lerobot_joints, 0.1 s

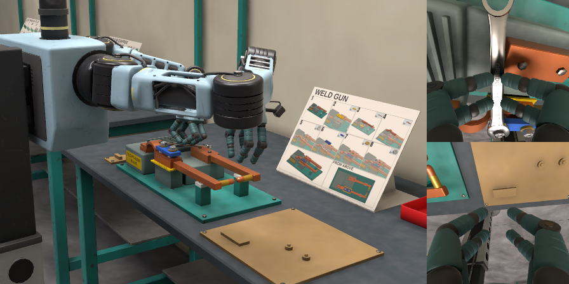R joints 85 74 -80 119 -80 100 -32, 374 -289 197, -17 4 -98, -20 -98 0, 25, tips 19 -21 131, 19 21 132, -19 20 131, -19 -20 131. L joints 87 26 -103 65 -74 83 -48, 530 147 86, -22 -9 -97, 11 -99 7, 7, tips 19 11 109, 19 -12 110, -19 -13 109, -19 11 109. Torso joints 766. Base. Camera -527 -1288 611, 61 75 -27, 78 -63 1
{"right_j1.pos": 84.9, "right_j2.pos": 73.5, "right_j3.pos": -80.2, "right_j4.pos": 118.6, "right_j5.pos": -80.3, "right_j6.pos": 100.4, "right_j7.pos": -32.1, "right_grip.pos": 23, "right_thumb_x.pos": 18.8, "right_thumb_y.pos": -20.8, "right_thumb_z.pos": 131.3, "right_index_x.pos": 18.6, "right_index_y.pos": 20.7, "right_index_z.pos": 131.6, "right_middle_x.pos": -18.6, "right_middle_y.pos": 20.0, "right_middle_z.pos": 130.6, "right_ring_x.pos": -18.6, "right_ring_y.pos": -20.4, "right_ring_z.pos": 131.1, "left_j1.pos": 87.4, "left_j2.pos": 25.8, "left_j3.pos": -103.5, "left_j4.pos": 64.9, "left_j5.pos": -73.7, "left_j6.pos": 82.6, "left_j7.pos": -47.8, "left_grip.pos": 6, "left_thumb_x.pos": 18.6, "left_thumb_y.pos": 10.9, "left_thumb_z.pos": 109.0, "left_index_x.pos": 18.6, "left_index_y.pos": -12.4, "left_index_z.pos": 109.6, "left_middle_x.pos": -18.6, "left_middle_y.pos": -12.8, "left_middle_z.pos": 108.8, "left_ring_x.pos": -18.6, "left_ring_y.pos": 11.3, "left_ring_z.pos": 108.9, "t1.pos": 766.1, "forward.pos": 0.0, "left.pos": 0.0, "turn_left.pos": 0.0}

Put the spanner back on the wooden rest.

{"right_j1.pos": 84.9, "right_j2.pos": 73.6, "right_j3.pos": -80.2, "right_j4.pos": 118.7, "right_j5.pos": -80.3, "right_j6.pos": 100.4, "right_j7.pos": -32.1, "right_grip.pos": 23, "right_thumb_x.pos": 18.8, "right_thumb_y.pos": -20.7, "right_thumb_z.pos": 131.3, "right_index_x.pos": 18.6, "right_index_y.pos": 20.7, "right_index_z.pos": 131.5, "right_middle_x.pos": -18.6, "right_middle_y.pos": 20.2, "right_middle_z.pos": 130.7, "right_ring_x.pos": -18.6, "right_ring_y.pos": -20.1, "right_ring_z.pos": 131.2, "left_j1.pos": 88.2, "left_j2.pos": 26.8, "left_j3.pos": -103.8, "left_j4.pos": 67.5, "left_j5.pos": -75.0, "left_j6.pos": 81.3, "left_j7.pos": -45.7, "left_grip.pos": 0, "left_thumb_x.pos": 18.6, "left_thumb_y.pos": 4.9, "left_thumb_z.pos": 104.0, "left_index_x.pos": 18.6, "left_index_y.pos": -1.4, "left_index_z.pos": 101.6, "left_middle_x.pos": -18.6, "left_middle_y.pos": -3.8, "left_middle_z.pos": 102.9, "left_ring_x.pos": -18.6, "left_ring_y.pos": 2.3, "left_ring_z.pos": 102.9, "t1.pos": 766.1, "forward.pos": -0.1, "left.pos": -0.2, "turn_left.pos": 0.0}
